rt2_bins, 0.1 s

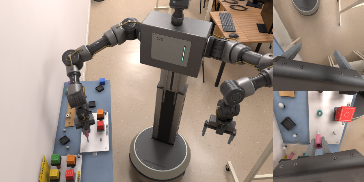R 524 -356 119, 0 0 -100, -69 72 0, 20. L 465 351 371, 0 0 -100, 0 100 0, 110. Base. Camera 1271 253 1359, -67 -26 -70, -38 93 2

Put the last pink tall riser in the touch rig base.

0 128 128 121 128 128 128 255 128 128 128 128 128 128 0 128 128 128
